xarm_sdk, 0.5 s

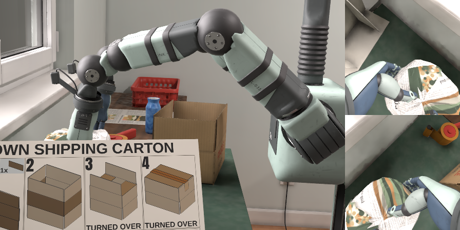R 612 19 935, 20 71 -67, 5 -69 -72, 62, tips 13 7 106, 18 83 105, 3 82 105, -11 80 102. L 607 122 935, 20 -72 -67, -5 -69 72, 62, tips 13 -8 106, 18 -83 106, 3 -81 105, -11 -79 102. Base. Camera 314 1266 1274, 6 -97 -22, -100 -7 4
right.set_servo_cartesian([611.9, 19.4, 935.5, -132.9, -9.8, -6.4])
right.set_gripper_position(659)
right.move_thumb(13.4, 7.3, 105.8)
right.move_index(17.9, 82.9, 104.9)
right.move_middle(2.9, 81.9, 105.0)
right.move_ring(-10.6, 80.3, 101.9)
left.set_servo_cartesian([606.6, 121.7, 935.2, 132.6, -10.0, 6.7])
left.set_gripper_position(652)
left.move_thumb(13.2, -7.6, 105.5)
left.move_index(17.7, -82.9, 105.7)
left.move_middle(3.3, -81.2, 105.4)
left.move_ring(-10.8, -78.9, 102.3)
base.move(0.0, 0.0, 0.0)

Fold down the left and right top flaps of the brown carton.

right.set_servo_cartesian([556.1, 28.9, 987.0, -133.2, -9.8, -5.9])
right.set_gripper_position(497)
right.move_thumb(13.8, 43.5, 98.4)
right.move_index(17.0, 55.5, 105.1)
right.move_middle(3.9, 69.2, 104.6)
right.move_ring(-9.9, 73.8, 101.9)
left.set_servo_cartesian([553.1, 129.0, 987.9, 133.3, -10.0, 6.0])
left.set_gripper_position(493)
left.move_thumb(12.7, -39.8, 98.9)
left.move_index(17.3, -60.1, 106.7)
left.move_middle(4.3, -68.3, 104.5)
left.move_ring(-9.9, -73.1, 102.2)
base.move(0.0, 0.1, 0.0)
